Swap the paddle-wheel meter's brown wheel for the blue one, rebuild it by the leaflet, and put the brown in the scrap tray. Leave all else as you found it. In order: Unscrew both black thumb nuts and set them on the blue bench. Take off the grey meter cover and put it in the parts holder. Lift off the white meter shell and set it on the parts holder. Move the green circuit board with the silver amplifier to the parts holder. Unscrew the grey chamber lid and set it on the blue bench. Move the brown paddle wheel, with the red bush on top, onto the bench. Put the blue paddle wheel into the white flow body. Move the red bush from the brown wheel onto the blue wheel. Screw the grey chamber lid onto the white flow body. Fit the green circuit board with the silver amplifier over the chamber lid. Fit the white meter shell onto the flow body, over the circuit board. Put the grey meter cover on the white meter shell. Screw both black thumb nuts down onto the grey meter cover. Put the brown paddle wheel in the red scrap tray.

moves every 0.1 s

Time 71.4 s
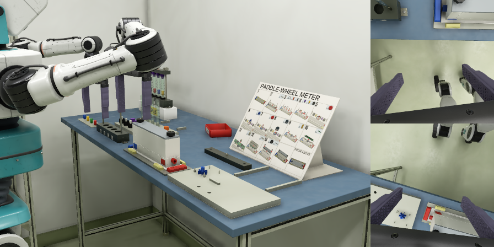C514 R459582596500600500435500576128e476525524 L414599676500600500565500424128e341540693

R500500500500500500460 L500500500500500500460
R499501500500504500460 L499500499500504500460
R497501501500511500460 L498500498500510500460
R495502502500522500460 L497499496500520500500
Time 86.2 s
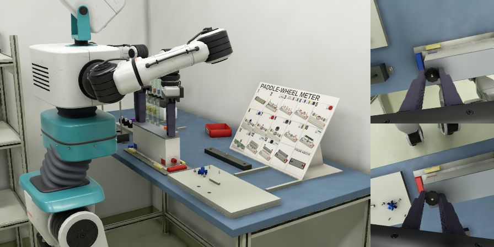C514 R487608633500600500474500597029e521526567 L456608685500600500557500418029e399547734

R499500500500446500500e502507500 L500500500500445500500
R499500500500445500500 L500500500500445500500
R499500500500445500500 L500500500500446500500e499494500
R500500500500446500500 L500500500500446500500
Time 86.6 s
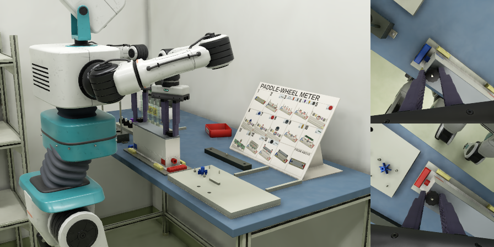C514 R487608633500600500411500545029e522530567 L456608685500600500599500487029e399546734

R500500500500449500510e501505501 L500500500500449500510
R500500500500466500508 L500500500500466500508
R500500500500488500500 L500500500500488500500
R500500500500518500500 L500500500500518500500
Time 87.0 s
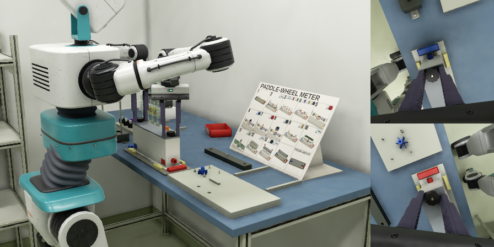C514 R487608633500600500400500496039e522532567 L456608685500600500593500537039e399545734

R500500500500543500500 L500500500500543500500
R500500500500553500500e498492500 L500500500500553500500
R500500500500554500500 L500500500500554500500
R500500500500554500500 L500500500500554500500
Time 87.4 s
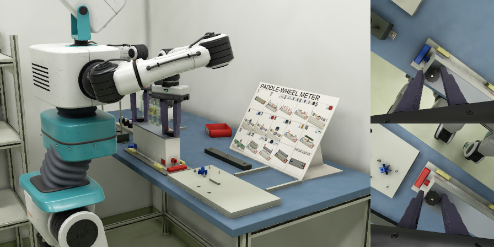C514 R487608633500600500423500564037e522529567 L456608685500600500594500465037e399547734

R500500500500555500500e497491501 L500500500500555500500
R500500500500555500500 L500500500500555500500
R500500500500554500500 L500500500501554500500e501499500
R500500500500554501500 L500500500501554500500
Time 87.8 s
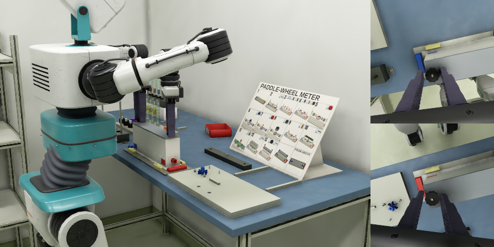C514 R487608633500600499496501600037e521525568 L456608685500600500537500407037e399547734

R500500500501554500500e496489499 L500500500500554500500
R500500500500554500500 L500500500500554500500
R499499500500554500500 L500500501500554500500
R500500500500555500500e496489500 L500500500500555500500e500499500
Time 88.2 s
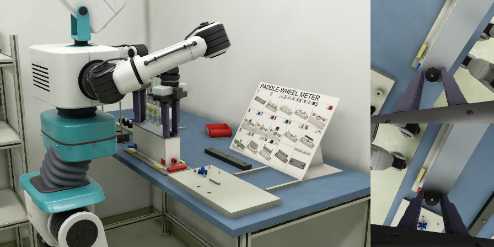C514 R487608633500600500572500570037e519521568 L456608685500600500456500410037e399549734

R500500500501555500500 L500500500500555500500
R500500500500554500500 L500500500500554500500
R500500500500554500500e495488501 L500500500500554500500
R500500500500554500500 L500500500501554500500
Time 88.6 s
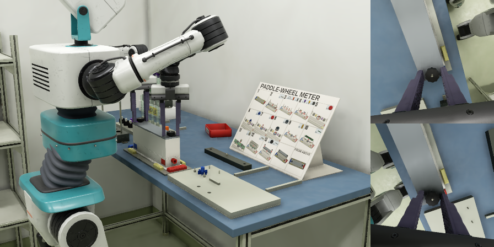C514 R487608633500600500600500493037e517516568 L456608685500600500404500473037e399549734

R500500500500554500500 L500500500501554499500
R500500500500554500500e492486502 L500500500500555500500e499500500
R500500500500554500500 L500500500500555500500
R500500500500555500500 L500500500500554500500
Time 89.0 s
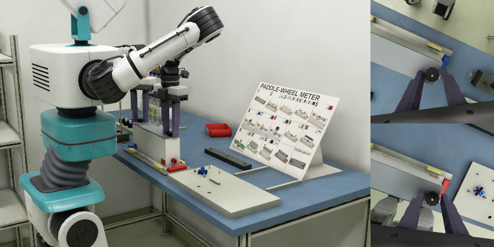C514 R487608633500600500562500421037e514511569 L456608685500600500416500554037e399550734

R500500500500555500500 L500500500500554500500
R500500500500554500500 L500500500500554500500e500499501
R500499500500554500500e487483504 L500500500500554500500
R500499500500554500500 L500500500500554500500
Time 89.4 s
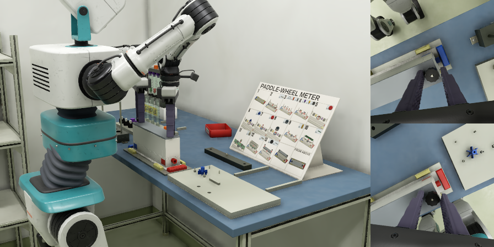C514 R487608633500600500482500402037e509504571 L456608685500600500483500599037e399550734

R500500500500551500487 L500500500500551500487
R500500500500534500500 L500500500500534500500
R500500500500515500500 L500500500500516500500
R500500500500505500500
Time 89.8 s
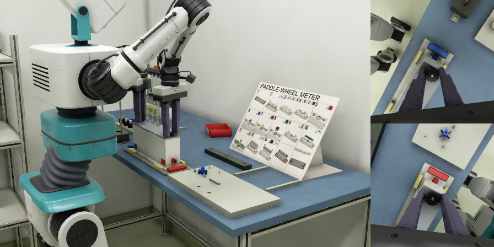C514 R487608633500600500435500424037e505500572 L456608685500600500536500593028e399551734

R500500500 L500500500500501500500
hold
L500500500500500500495
R500500500500500500494
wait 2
R500500500500476500500 L500500500500477500500
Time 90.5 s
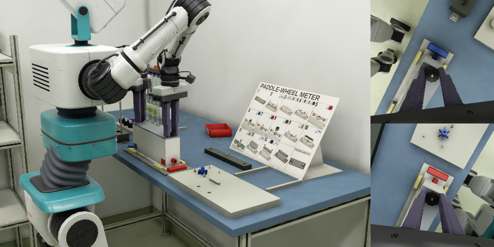C514 R487608633500600500438500421029e505500572 L456608685500600500532500595028e399551734

R500500500500453500500 L500500500500453500500
R500500500500446500500 L500500500500446500500e499496501
R500500500500446500500 L500500500500446500500
R500500500500446500500 L500500500500446500500
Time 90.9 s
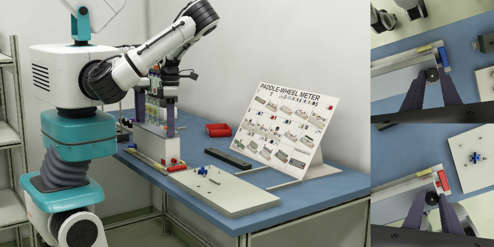C514 R487608633500600500516500401029e511507570 L456608685500600500452500588028e399550734

R500500500500446500500e509512498 L500500500500446500500
R500500500500446500500 L500500500500445500500
R500500500500445500500 L500500500500445500500
R500500500500445500500 L500500500500446500500
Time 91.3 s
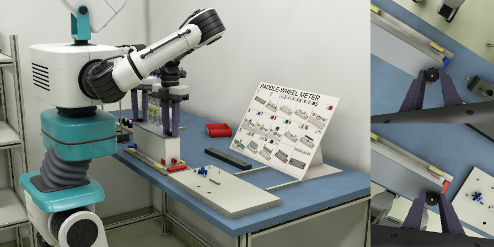C514 R487608633500600500584500446029e515513569 L456608685500600500403500523028e399550734

R500500500500446500500e505511498 L500500500500446500500e499496500
R500500500500446500500 L500500500500445500500
R500500500500446500500 L500500500500445500500
R500500500500446500500e505510499 L500500500500446500500
